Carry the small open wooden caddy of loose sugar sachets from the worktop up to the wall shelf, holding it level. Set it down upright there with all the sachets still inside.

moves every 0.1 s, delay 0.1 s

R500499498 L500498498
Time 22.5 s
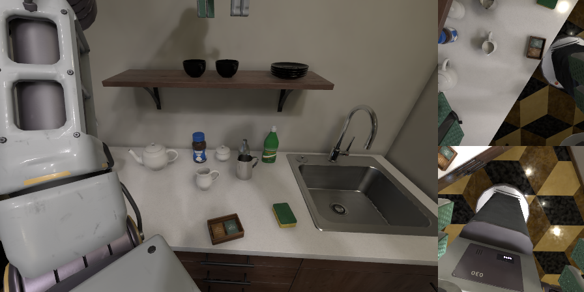C533 R556497281500600500566500425112e589487198 L498497393500600500566500425112e442487324

L500499497
L500501497
L500505497e495506506
L500508496501501499500e490508508
L500512495e486510508
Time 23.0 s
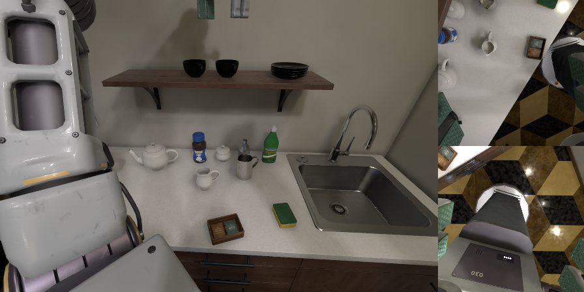C533 R556497281500600500566500425112e589487198 L498499393500600500566500425112e438489326

L500515495500501499500e485512510
L500519494501502498500e483513510
L500522494501502498500
L500525492501502498500
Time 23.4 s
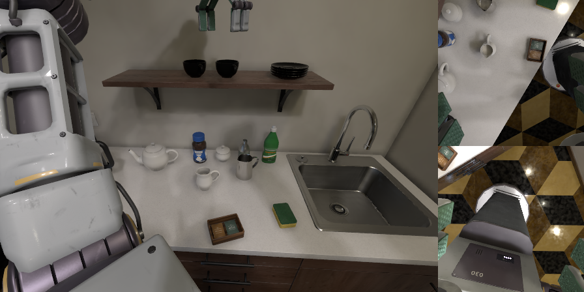C533 R556497281500600500566500425112e589487198 L499507392502600501564500423112e430494329

L501528491501503498500
L501531491501503498500e481511502
L501534491501503497500e480511501
L500536490501503497500
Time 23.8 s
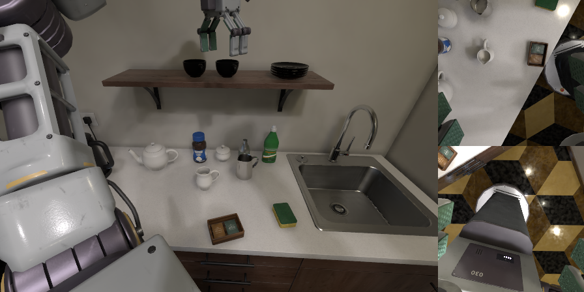C533 R556497281500600500566500425112e589487198 L499521389505600503561499421112e420499329

L500538490501503497500
L500540490501503497500
L501541489502504497500
L502542488502504497500
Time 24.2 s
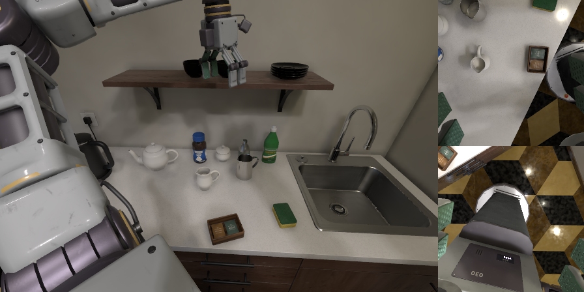C533 R557497281500600500566500425112e590487198 L499539385510599505557498418112e409510332

L502543487501504497500e483528507
L501545487501504496500e483531506
L500546488502504496500
L500545488502504497500
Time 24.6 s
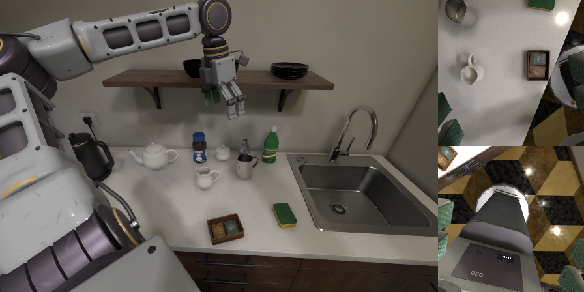C533 R557497281500600500566500425112e589487198 L500559381516599506552497415112e401525335

L500542487502504497500e487523500
L500539486502504497500e488509493
L500540484502504497500e489501489
L500541484502504497500e491498489
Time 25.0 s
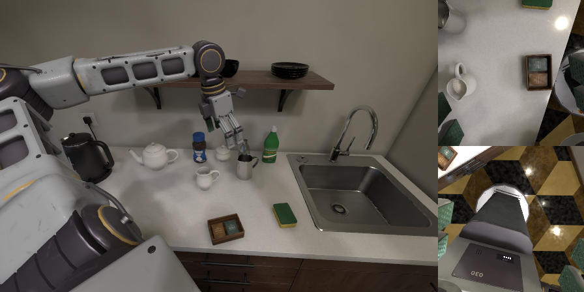C533 R557497281500600500566500425112e590487198 L501579376521597508546498411112e395530331

L500540485502504496500
L500538485502504496500
L500538486502504497500
L500537486502504497500
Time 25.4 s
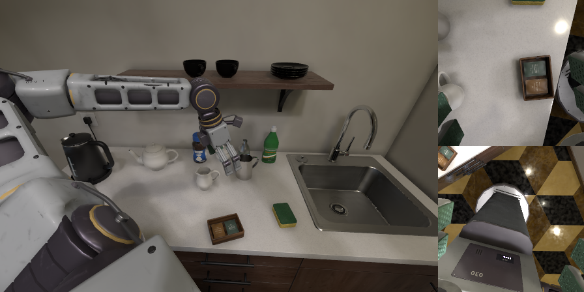C533 R557497281500600500566500425112e590487198 L501597370527596510541498409112e392529328

L500536486502504496500
L500533487502504496500
L499530487502503497500
L499528486501503497500
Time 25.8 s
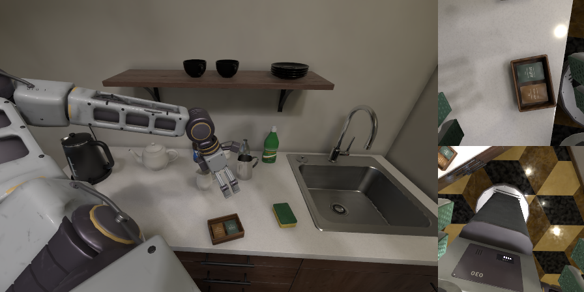C533 R557497281500600500566500425112e590487198 L501614365532594510535498406112e392528327

L499526486501503497500
L499524487502503498500
L500522489502503498500
L500520490501502498500
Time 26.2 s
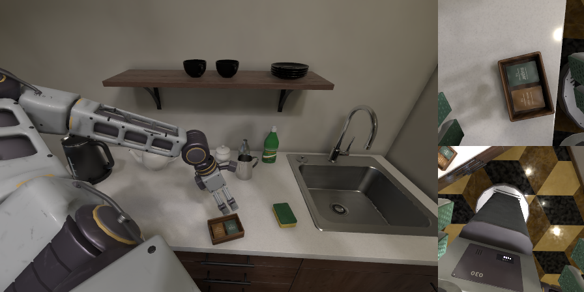C533 R557497281500600500566500425112e590487198 L501626360536593511530499405112e393528328

L500517491501502498500
L499515491501502498500
L499513492501502498500
L500510494
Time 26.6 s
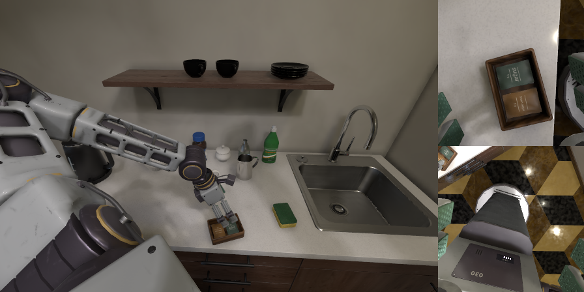C533 R557497281500600500566500425112e590487198 L501634356539591511527499404112e394530330

L500508495501501499500
L500505495
L500502496
L500500497
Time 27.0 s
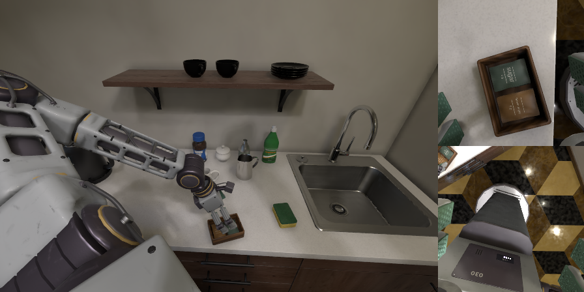C533 R557497281500600500566500425112e590487198 L501638355541591511526500403112e394531331

hold
hold
L500499499
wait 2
L500500499
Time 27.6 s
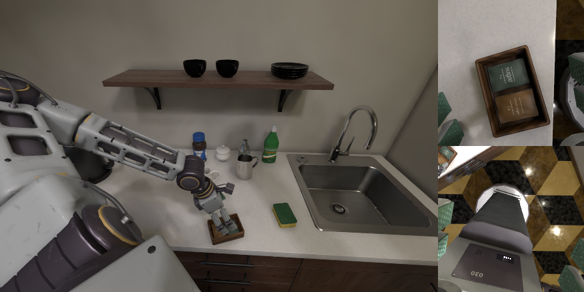C533 R557497281500600500566500425112e590487198 L501638355541591511526500403112e394531332

L500503499
L500506500
L501509501
L501512502
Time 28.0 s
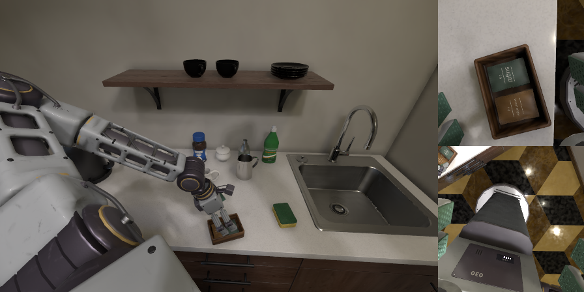C533 R557497281500600500566500425112e590487198 L501641355541591511526500403112e395533333

L501514502
L502516502
L502516502
L502515501
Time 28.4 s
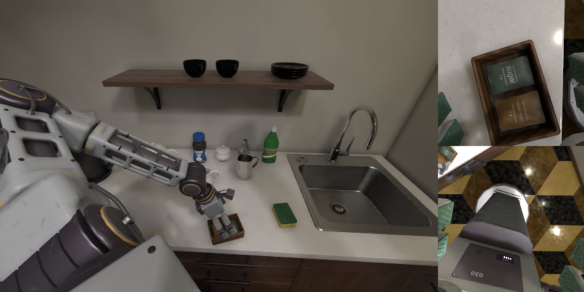C533 R557497281500600500566500425112e590487198 L502648357541591511526500403112e397539337

L502514501
L502514500
L501513499
L501511499
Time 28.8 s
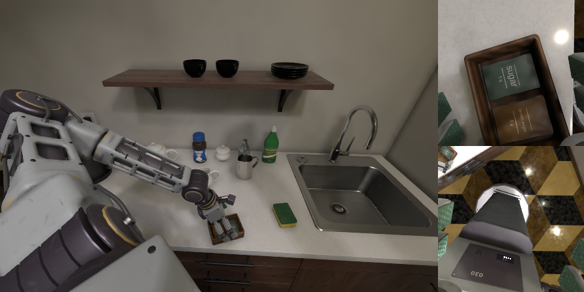C533 R557497281500600500566500425112e590487198 L503655358541591511526500403112e398545340

L501508499
L501505499
L500502499
hold
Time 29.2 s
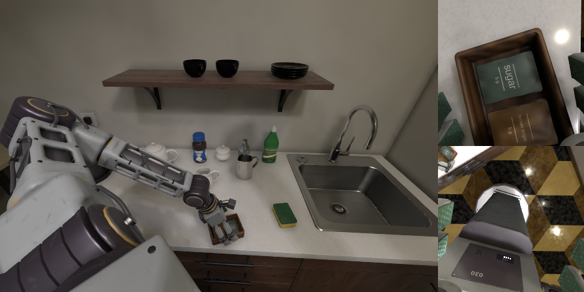C533 R557497281500600500566500425112e590487198 L503659358541591511526500403112e399548341

hold
L500498499500499500490
hold
hold
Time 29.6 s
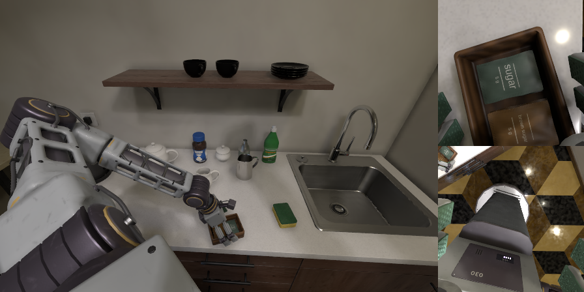C533 R557497281500600500566500425112e590487198 L503659358541591511527500404104e399548341

hold
L500498498500500500491
hold
hold
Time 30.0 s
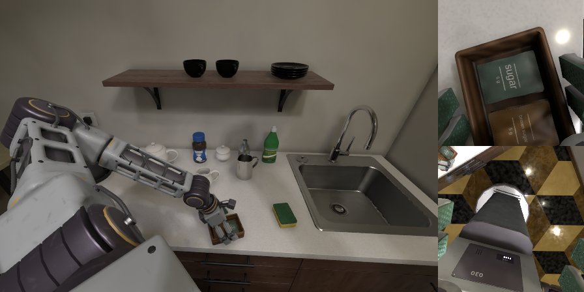C533 R557497281500600500566500425112e590487198 L503659358541591511527500404093e399548341

hold
L500499499501500500493
hold
L500498498
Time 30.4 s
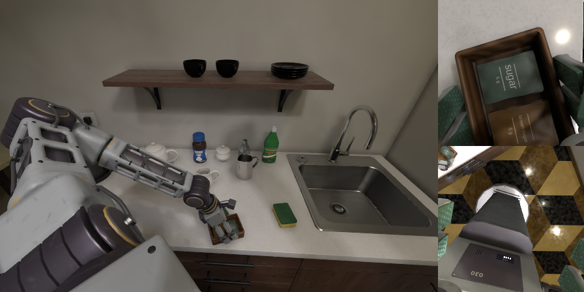C533 R557497281500600500566500425112e590487198 L503659358541591512527500404086e399548341

hold
L500498499500500500494
hold
hold
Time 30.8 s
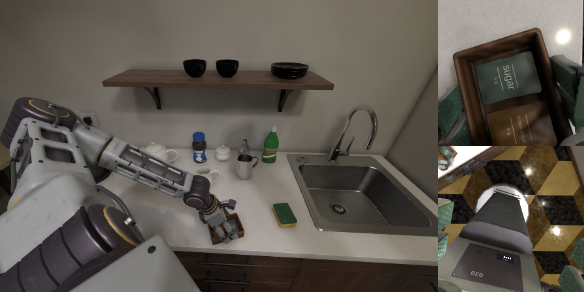C533 R557497281500600500566500425112e590487198 L503659358541591512527500404085e399548341

hold
L500499498500500500490
hold
L500499498500500500490
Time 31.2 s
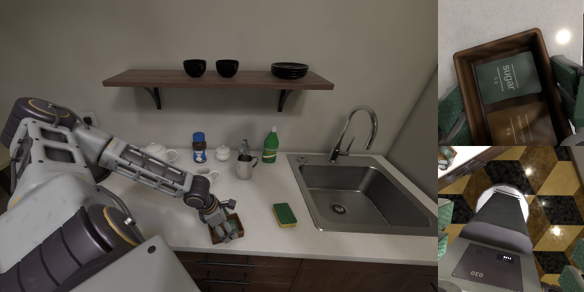C533 R557497281500600500566500425112e590487198 L503659358541591512527500404084e399548341

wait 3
L500496498
L500493499
L500487500
L500482500
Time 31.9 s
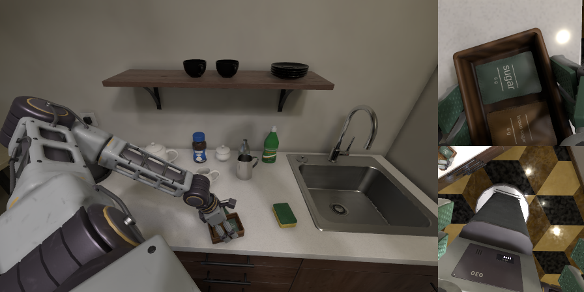C533 R557497281500600500566500425112e590487198 L503657358541591511527500404084e398546340

L500479501
L500478502
L500479504
L500481504
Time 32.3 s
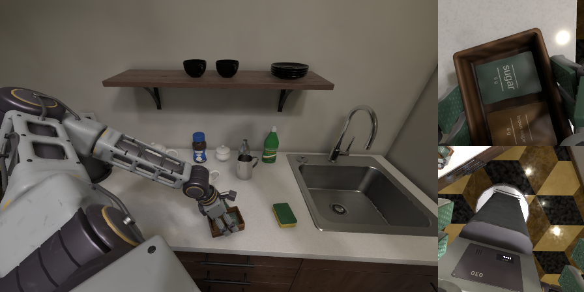C533 R557497281500600500566500425112e590487198 L503648360541591512527500404084e397540338

L500485502
L500490501
L500495500
hold
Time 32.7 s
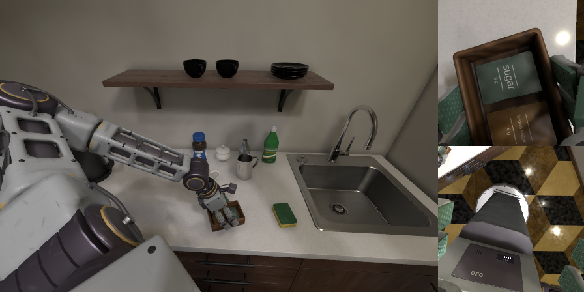C533 R557497281500600500566500425112e590487198 L503644361541591511527500404084e396538336

hold
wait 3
L500497497
hold
hold
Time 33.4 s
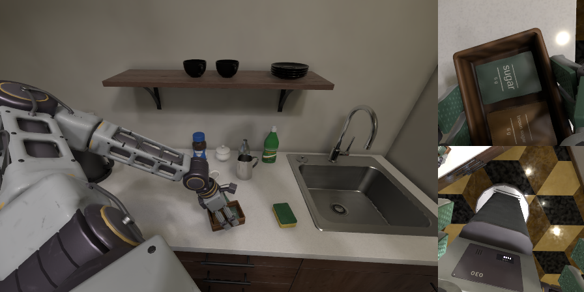C533 R557497281500600500566500425112e590487198 L503644361541591511527500404084e396538336

L500498498
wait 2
L499497498
L499496499
L499495500
L499494501500499500500
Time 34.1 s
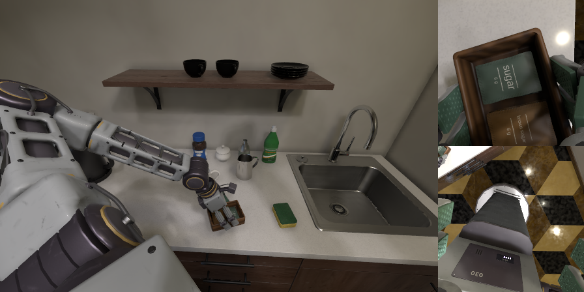C533 R557497281500600500566500425112e590487198 L503643361541591511527500404084e396537336

L499492501
L500490502500498500500
L499488503
L499487504500498500500
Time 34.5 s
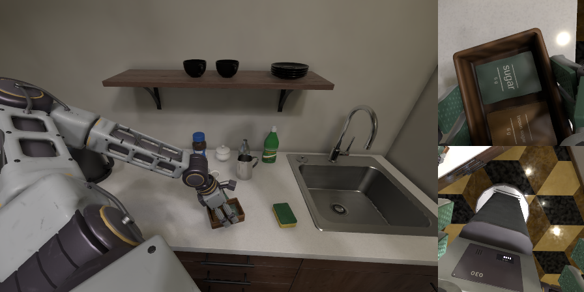C533 R557497281500600500566500425112e590487198 L503640362540591512529500404084e396535335

L498485504500497500500
L497483505501497500500
L497482505500497500500
L497481505500497500500
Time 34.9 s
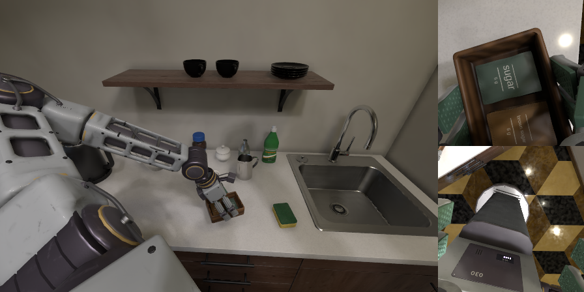C533 R557497281500600500566500425112e590487198 L502634365540591514533500405084e394532332

L496480506500496500500
L496478506500496500500
L494476507500496500500
L493475507500495500500
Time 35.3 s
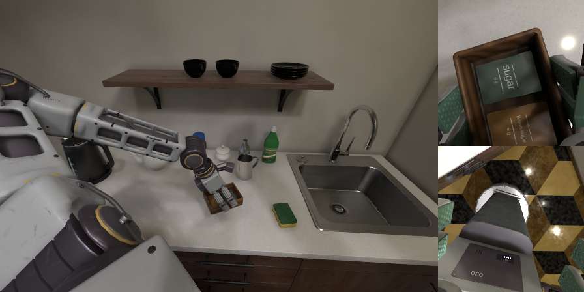C533 R557497281500600500566500425112e590487198 L500626368539591516538500408084e393527327

L492474508501495500500
L491473507501495500500
L490471507500495500500
L489470508500495500500
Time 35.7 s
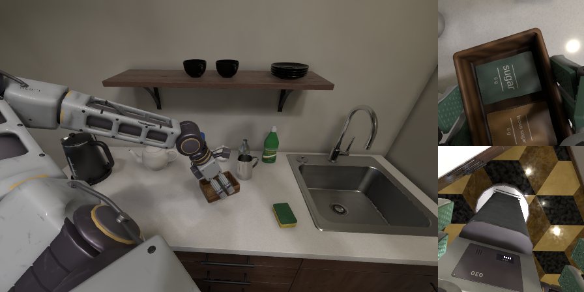C533 R557497281500600500566500425112e590487198 L497615372538591520545500411084e390522320

L488470509500494500500
L487470509500494500500
L487468509500494500500
L486467509500493500500
